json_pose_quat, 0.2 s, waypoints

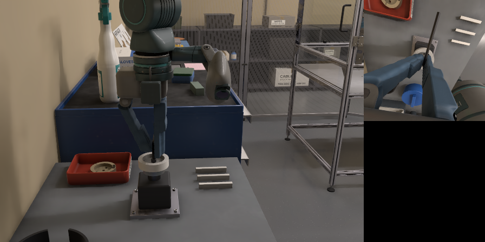R 515 -252 117, 0 0 -100, -99 -15 0, 4. Camera 354 342 392, 17 -92 -34, -98 -18 0
{"arm": {"position": [0.515, -0.252, 0.117], "rotation": [0.000, -0.759, 0.651, -0.002], "gripper": 0.004}}

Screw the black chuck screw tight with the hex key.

{"arm": {"position": [0.513, -0.249, 0.117], "rotation": [-0.001, -0.435, 0.900, -0.002], "gripper": 0.000}}
